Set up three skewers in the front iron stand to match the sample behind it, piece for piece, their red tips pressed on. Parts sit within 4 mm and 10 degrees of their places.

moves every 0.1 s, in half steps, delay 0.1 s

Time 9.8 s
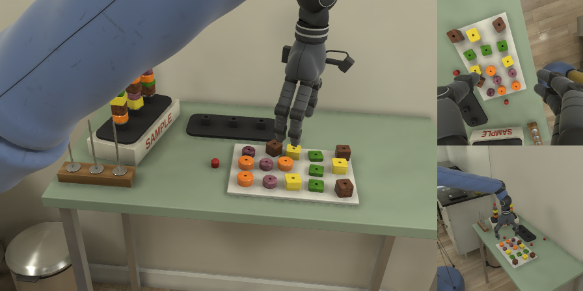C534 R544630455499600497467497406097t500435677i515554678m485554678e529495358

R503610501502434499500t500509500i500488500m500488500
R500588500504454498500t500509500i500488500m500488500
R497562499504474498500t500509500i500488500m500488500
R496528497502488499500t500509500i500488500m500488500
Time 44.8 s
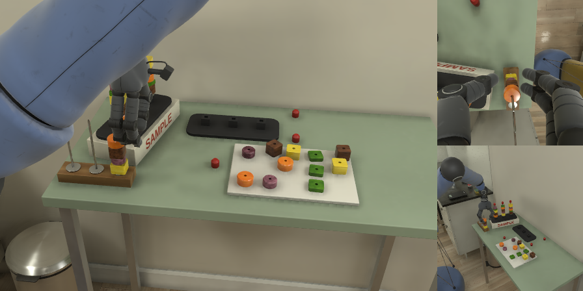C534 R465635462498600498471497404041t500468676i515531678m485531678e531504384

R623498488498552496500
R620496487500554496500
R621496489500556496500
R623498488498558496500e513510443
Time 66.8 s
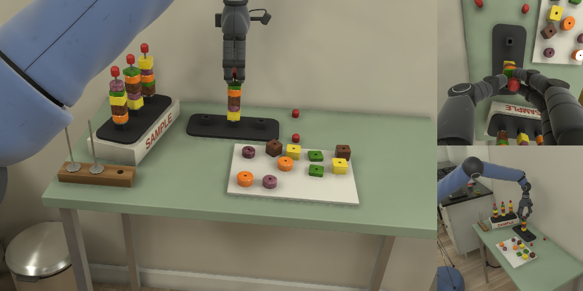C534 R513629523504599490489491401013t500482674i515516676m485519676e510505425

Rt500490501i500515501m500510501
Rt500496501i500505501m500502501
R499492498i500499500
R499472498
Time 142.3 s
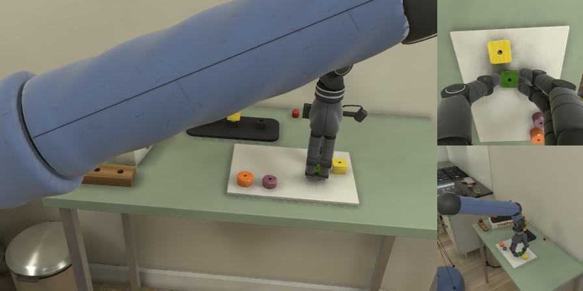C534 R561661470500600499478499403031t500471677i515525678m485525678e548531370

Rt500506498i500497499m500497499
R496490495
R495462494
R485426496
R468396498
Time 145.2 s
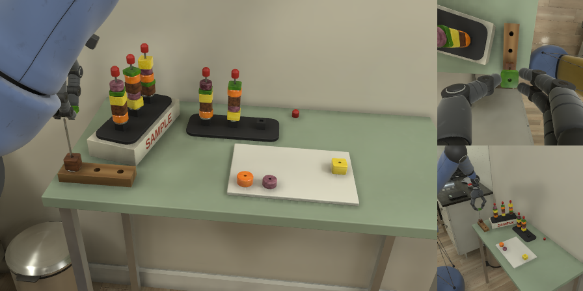C534 R420622466502600498489498401030t500472676i515525678m485525678e500485412

hold
hold
R496498497
hold
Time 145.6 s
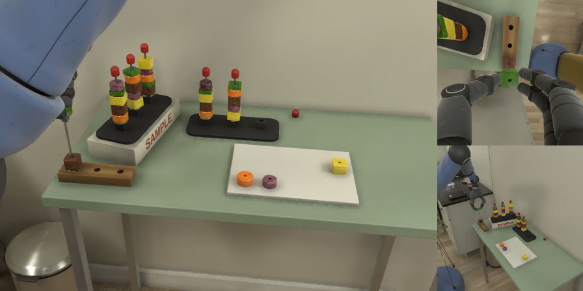C534 R419623466500600498489498401030t500472676i515525678m485525678e501486413

R499500498
R501502497e513516505
R504506498e522526509
R502514499e522532518
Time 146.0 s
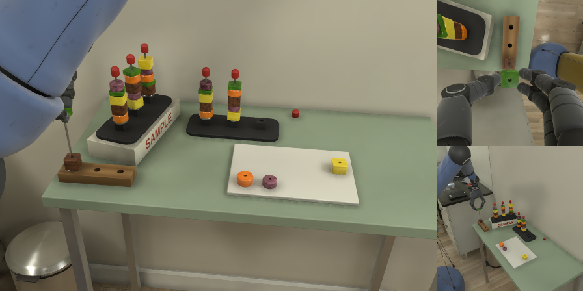C534 R419624466500600498489498401030t500472676i515525678m485525678e503488414

R499524498e522538527
R496548497e529564546
R496570497e527574556
R499584498e512562554
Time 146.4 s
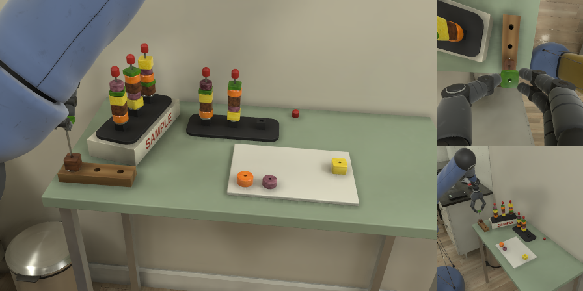C534 R419632466500600497489497401030t500472676i515525678m485525678e507500423

R497582499e502550550
R496562497
R498538496
R498516496
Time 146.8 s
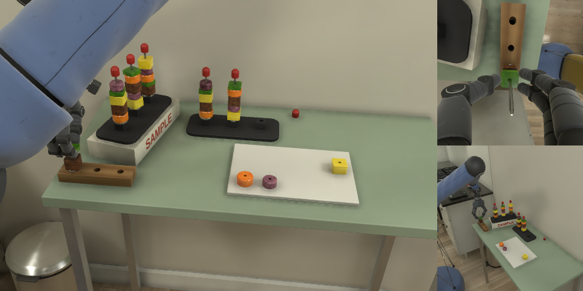C534 R420649466500600497489497401030t500473676i515525678m485525678e506507432

hold
hold
Rt500503500
Rt500501500i500499500m500499500
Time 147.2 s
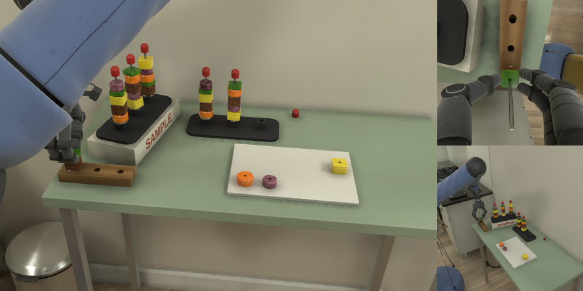C534 R420650466500600498489498401030t500473676i515525678m485525678e506508432

Rt500499500i500501500m500501500
Rt500498500i500502500m500502500
Rt500497500i500504500m500504500
Rt500496500i500504500m500504500
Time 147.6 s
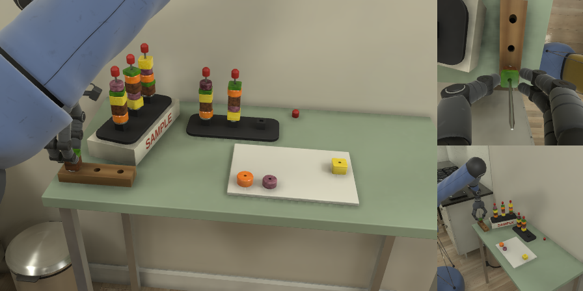C534 R420650466500600498490498401034t500471677i515526678m485527678e506508432

Rt500498500i500504500m500504500
hold
R501494497
R512480497
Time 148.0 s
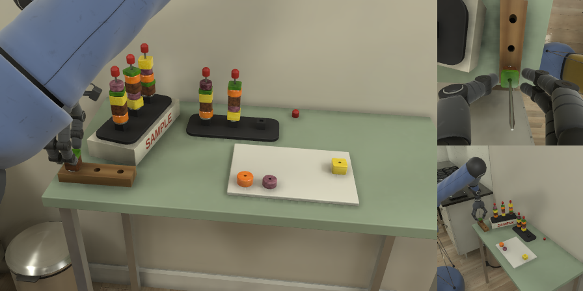C534 R420650466500600498490498401040t500468677i515531678m485531678e506508432

R529468495
R565474493
R600490492e587536418
R617498490e596550410
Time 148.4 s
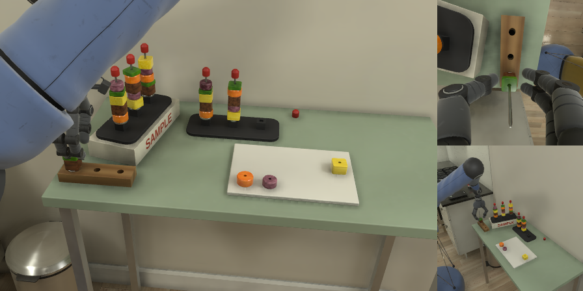C534 R431645465500600498490498401041t500468677i515531678m485531678e519510418

R619498490e587552408
R617498490e578552407
R617498490e571558408
R617496490e564560412
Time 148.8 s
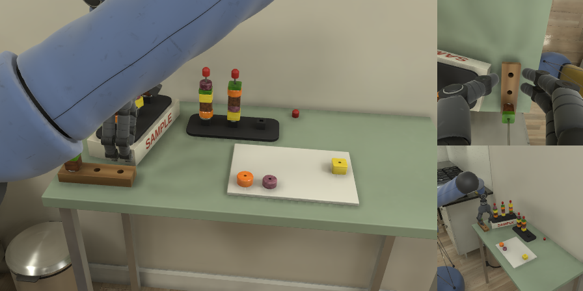C534 R457645464498600498490498401041t500468677i515531678m485531678e537522397

R620498491e559566414
R620498491e553570417
R617498490e545572423
R599498490e533564440
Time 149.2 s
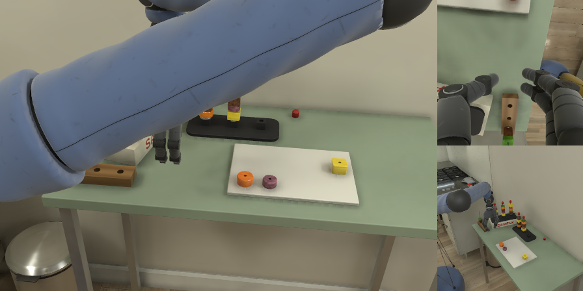C534 R484645462498600498490498401041t500468677i515531678m485531678e550538377

R581498492e523550456
R575496495e513528463
R577500494e510512460
R583504493e507504459
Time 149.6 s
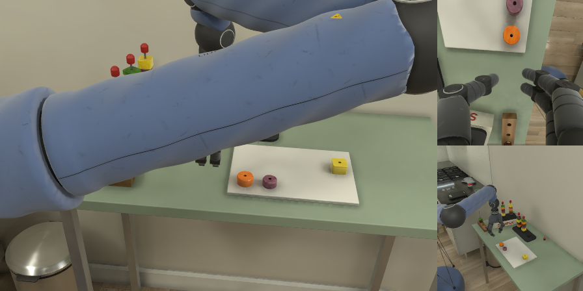C534 R502646461498600498490498401041t500468677i515531678m485531678e554546367

R579510493e505502464
R555526494e499490480
R529534495e496482495
R510520497e496488502
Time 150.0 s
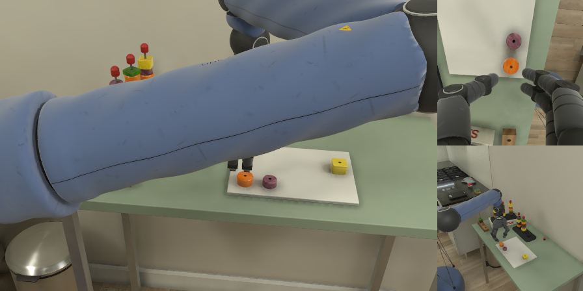C534 R517651459499600497490497401041t500468677i515531678m485531678e554544362

R501504497
R499498498
hold
R499502498
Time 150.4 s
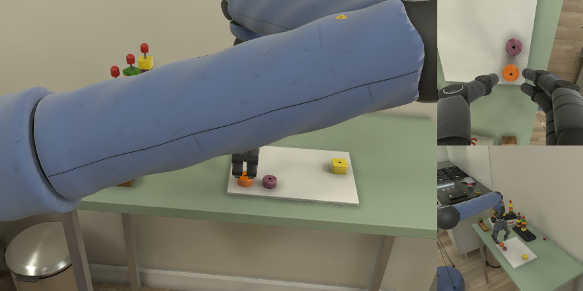C534 R518653459500600497489497401041t500468677i515531678m485531678e554544362

R499518498e497490504
R499534498e492474511
R499534498e489468514
R496528497e490472511
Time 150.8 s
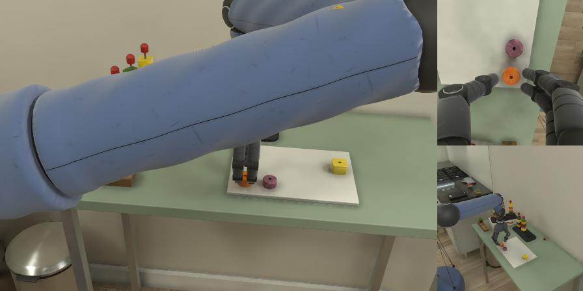C534 R518658459500600497489497401041t500468677i515531678m485531678e552538365

R498512496e495486503
R499500498
Rt500499500
hold
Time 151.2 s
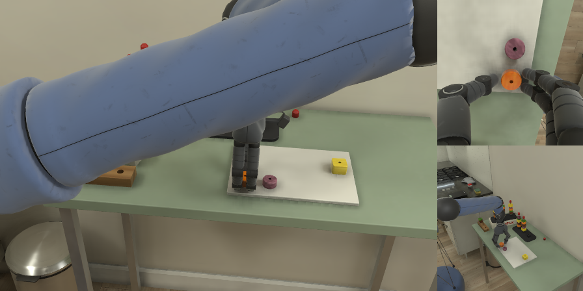C534 R518661459500600498489498401040t500468677i515531678m485531678e551535366

Rt500505500i500494500m500494500
Rt500504500
Rt500505500i500494500m500494500
Rt500505500i500494500m500494500
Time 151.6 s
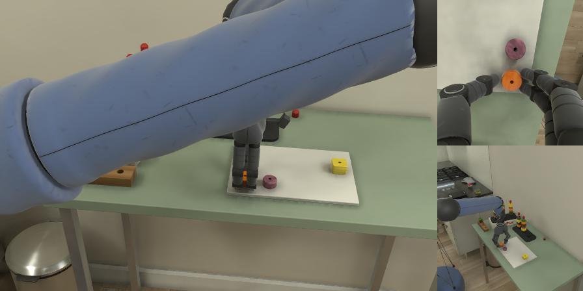C534 R518661459500600498489498401032t500471676i515526678m485526678e551535366

Rt500501500i500494500m500494500
Ri500498499m500499499
Rt500506498i500496498m500496498
Rt500511496i500493497m500494497
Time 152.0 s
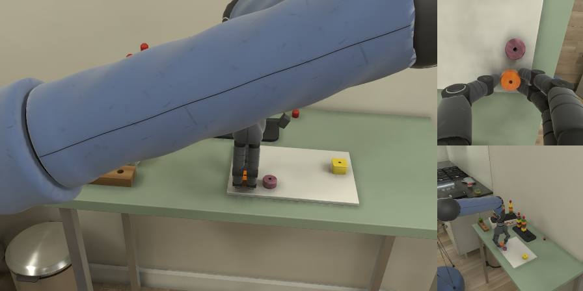C534 R518661459500600498489498401030t500472677i515524679m485524678e551535365

R496492497t500513496i500491497m500492497
R496468497e491472495
R493438499m500492498e472428498
R476408500e466418494
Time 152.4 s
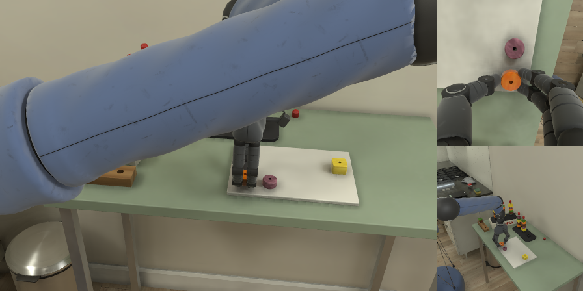C534 R518657459500600498489498401027t500473676i515524678m485523678e547527365

R456392501
R435398502
R417412507
R401432507
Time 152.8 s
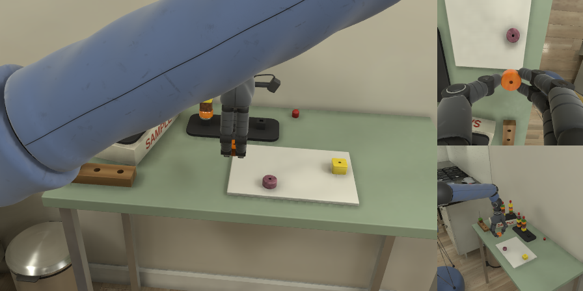C534 R507636460500600498489498401027t500474676i515524678m485523678e540512365

R391444508
R384456507
R379466507
R377474508
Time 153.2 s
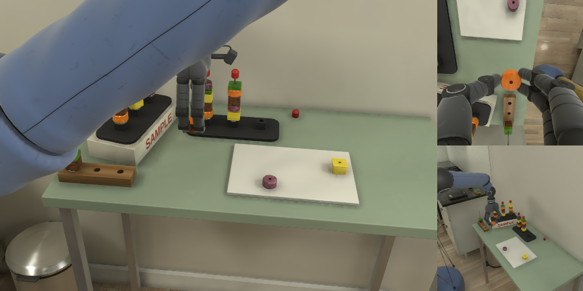C534 R483625462501600498489498401027t500474676i515524678m485523678e530500375

R377478508e471480560
R377484508e468484564
R376490506e456476565
R375492507
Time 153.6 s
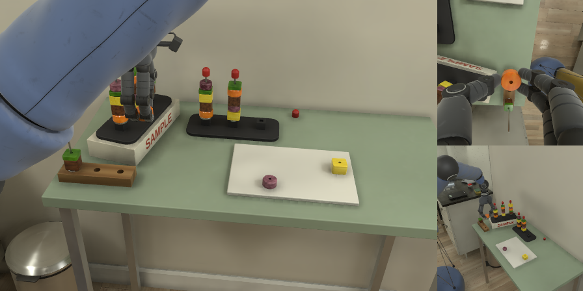C534 R457621464502600498489498401027t500474676i515524678m485523678e519491390

R373494508
R376496509
R384498507e447488570
R411506505e477514562
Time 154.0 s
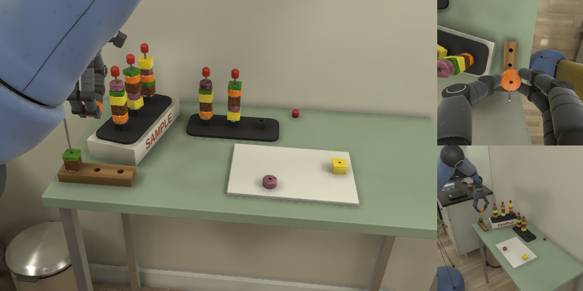C534 R430620466502600498489498401027t500474676i515524678m485523678e502483406

R444510503e502534550
R474506501e516530528
hold
R496498497
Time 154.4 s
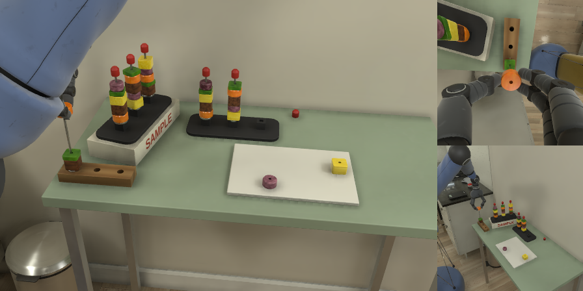C534 R420622467501600498489498401027t500474676i515524678m485523678e502487413

hold
hold
hold
R498504496e512516507
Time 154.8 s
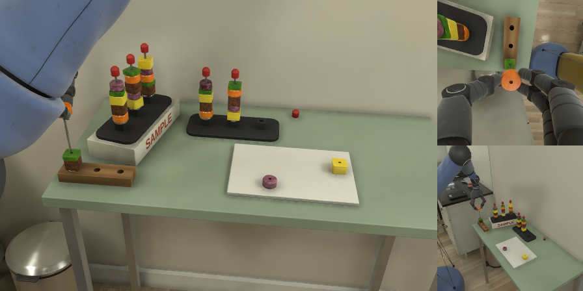C534 R419622467500600498489498401027t500474676i515524678m485523678e502487413

R498510496e518528514
R498514496e519532517
R497520499e522538523
R497538499e531560541
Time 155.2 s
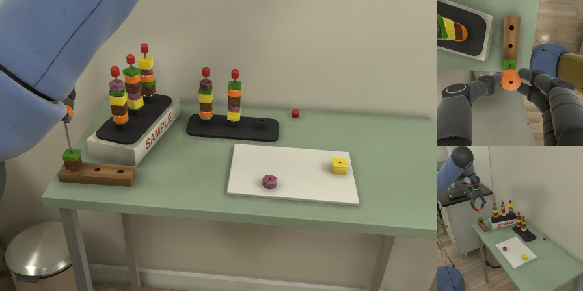C534 R419625467500600498489498401027t500474676i515524678m485523678e505493417

R498560496e526568550
R499576498e513558549
R497578499e504548545
R496558497
